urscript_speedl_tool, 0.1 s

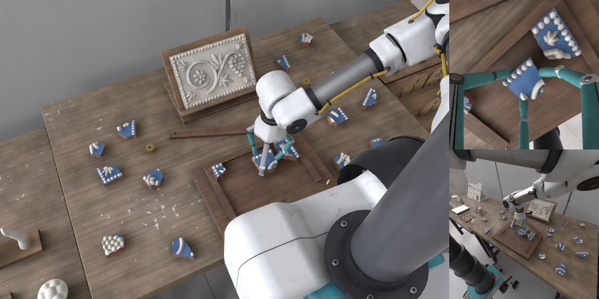R 117 936 572, 0 100 0, 71 0 -70, 54, tips 0 -33 199, 29 16 199, -29 16 199. Base. Camera 997, 0 84 55, 100 0 0

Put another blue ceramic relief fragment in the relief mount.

speedl(in_tool([0.001, -0.004, 0.036, 0.00, 0.00, 0.00]), a=5)
rq_move(198)
set_thumb([0.000, 0.000, 0.000])
set_index([0.000, 0.000, 0.000])
set_middle([0.000, 0.000, 0.000])
set_base([0.000, 0.000, 0.00])
